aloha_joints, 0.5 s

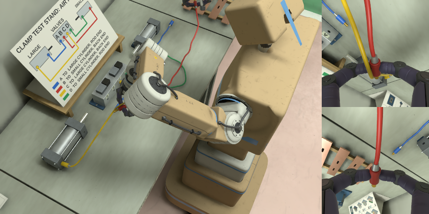R joints 142 26 -129 121 -73 19 137, 381 -313 192, 19 -29 -94, 82 57 -1, 9, tips 0 -13 129, 0 12 130. L joints 139 27 -124 119 -73 17 137, 393 290 190, 22 22 -95, -81 59 -5, 8, tips 0 13 130, 0 -12 131. Torso joints 490. Base. Camera -11 786 1254, 23 -46 -86, -89 -46 1
[2.426, 0.466, -2.173, 2.083, -1.282, 0.299, 2.392, 0.07, 0.000, 0.013, 0.130, 0.000, -0.012, 0.131, 2.481, 0.453, -2.260, 2.113, -1.275, 0.331, 2.386, 0.07, 0.000, -0.013, 0.129, 0.000, 0.012, 0.130, 0.490, 0.000, 0.000, 0.000]

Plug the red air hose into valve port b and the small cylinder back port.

[2.396, 0.402, -2.096, 2.097, -1.164, 0.225, 2.199, 0.00, 0.000, -0.007, 0.115, 0.000, 0.019, 0.105, 2.456, 0.453, -2.226, 2.107, -1.195, 0.244, 2.079, 0.00, 0.000, 0.004, 0.116, 0.000, -0.017, 0.106, 0.491, 0.000, 0.000, 0.000]
